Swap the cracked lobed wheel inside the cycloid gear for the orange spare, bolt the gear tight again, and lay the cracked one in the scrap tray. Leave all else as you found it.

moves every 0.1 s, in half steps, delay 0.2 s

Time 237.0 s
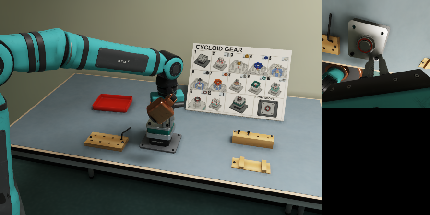C530 R504662505500600500600500509014

R498496499500590500500
hold
hold
hold
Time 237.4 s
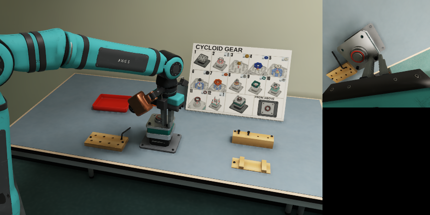C530 R504662505500600500581500442014

hold
R498496499500500500486
hold
hold
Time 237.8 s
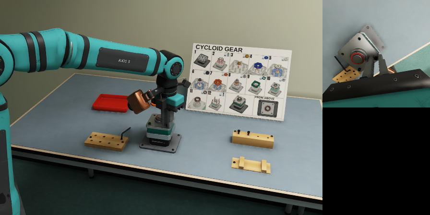C530 R504662505500600500577500436014

hold
R498498499500492500500
R498498499500456500500
R498496499500416500500
R498496499502386501500
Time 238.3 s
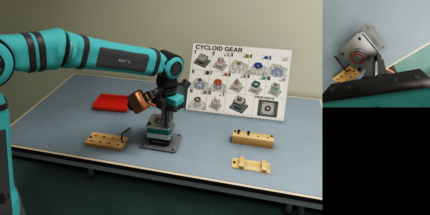C530 R504662505500600499577500437008

R498496499502372501500
R498498499501368498500
R498498499501368498500
R498498499501368498500
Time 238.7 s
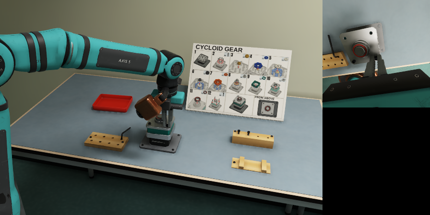C530 R504662505499600500599501489009

R498498499501368498500
R498498499501368498500
R498498499501368498500
R498498499501368498500
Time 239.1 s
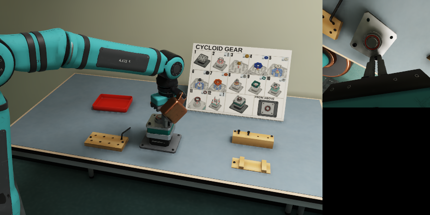C530 R504662505500600500579501562008

R498498499500368500500
R498498499502368501500
R498498499502368501500
R498498499502368501500
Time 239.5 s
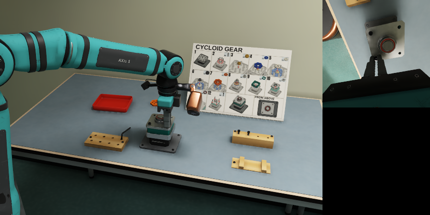C530 R504662506500600499512501599008

R496498498503368499500
R496498498503368499500
R496498498502368501500
R496498498500368500500
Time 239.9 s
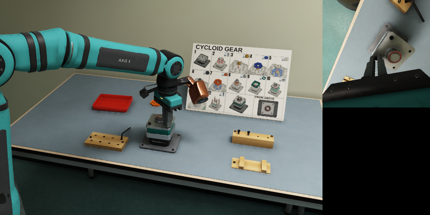C530 R504662506500600499439500579008

R496498498499368502500
R496498498500368500500
R496498498501368503500
R496498498501368503500
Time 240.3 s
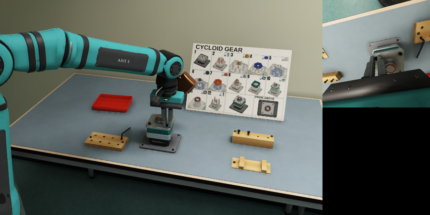C530 R504662505501600500401501513008

R496498498499368502500
R496498498499368502500
R496498498499368502500
R498498499499368502500
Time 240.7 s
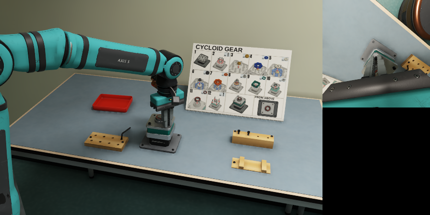C530 R504662505500600500420500440008

R498498499500368500500
R498498499500368500500
R498498499500376500500
R498498499500412500500
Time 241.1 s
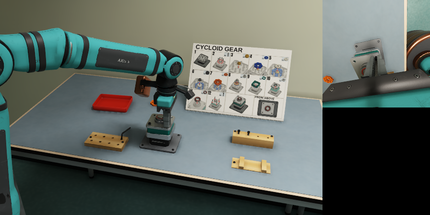C530 R504662505500600500486500401008

R498498499500452500500
hold
hold
hold
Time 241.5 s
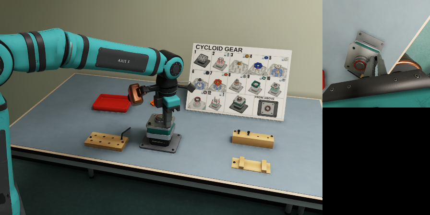C530 R504662505500600500541500409008

hold
R498496499
R498494499
R498490499
R498490499
hold
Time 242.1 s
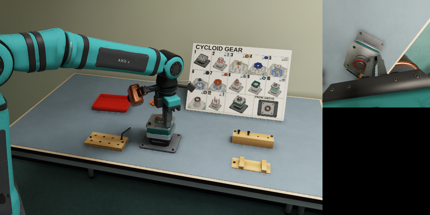C530 R504662505500600500543500410008

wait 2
R498494499500502500500
R498490499500506500500
R496484498500508500500
R497482497500512500500
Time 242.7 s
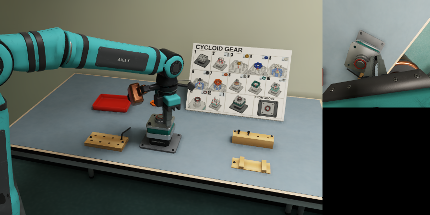C530 R504661506500600500543500410008

R497478497500520500500
R499476497500530500500
R498474499500540500500
R498472499500544500500
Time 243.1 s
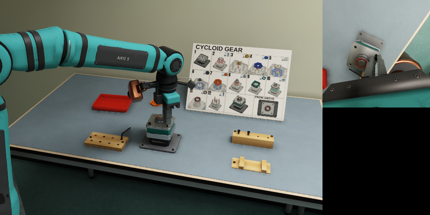C530 R504658505500600500536500407008

R498472499500546500500
R498472499500546500500
R498472499500548500500
R501472498500548500500
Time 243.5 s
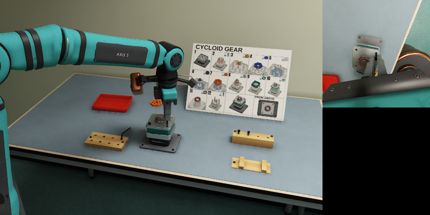C530 R504654505500600500513500401008

R510474498500548500500
R523480497500548500500
R531484499500548500500
R536486499501548498500
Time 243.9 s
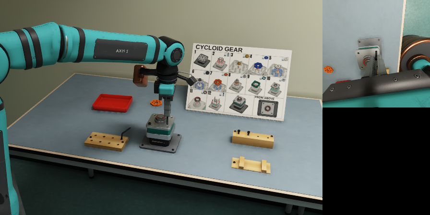C530 R505650505500600500484500401008

R537484497501548498500
R538486498501546498500
R555492501500546500500
R572500507500546500500
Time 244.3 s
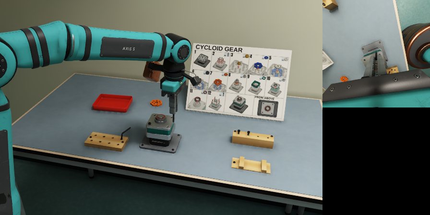C530 R511648505500600500457500410008

R590508511500548500500
R600510513501548498500
R602508512501548498500
R603508510499548497500
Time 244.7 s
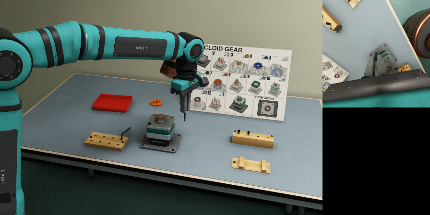C530 R522648506499600500434500425008

R601508509499548497500
R601510511501548498500
R601510511501548498500
R602510514500546500500
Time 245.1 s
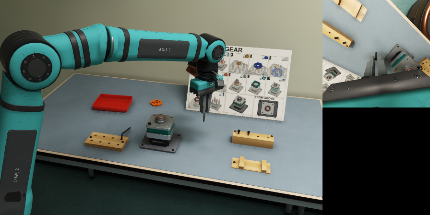C530 R540650509500600500415500447008

R603510515500546500500
R603508515500546500500
R602506512501548498500
R601508511499548497500
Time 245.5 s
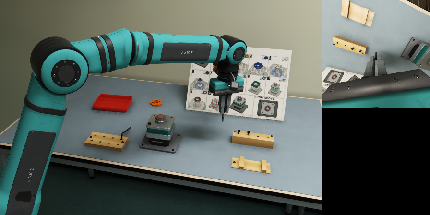C530 R557652511499600500404499472008

R591518507499544497500
R585530502499540497500
R576540493501536498500
R570544491501532498500
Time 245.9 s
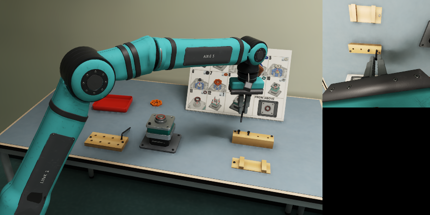C530 R574654514499600500400499500008

R557542491500526500500
R543538493500520500500
R525530494
R509522495
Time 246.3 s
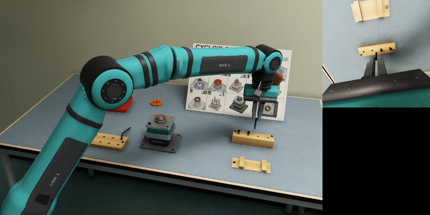C530 R587662513500600500402500520008

R501514498
R498508499
R498504499
hold
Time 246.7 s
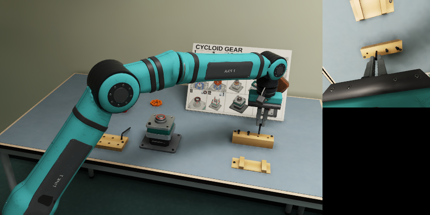C530 R590666512500600500403500524008

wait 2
R496496498
R496498498
hold
R498500499
hold
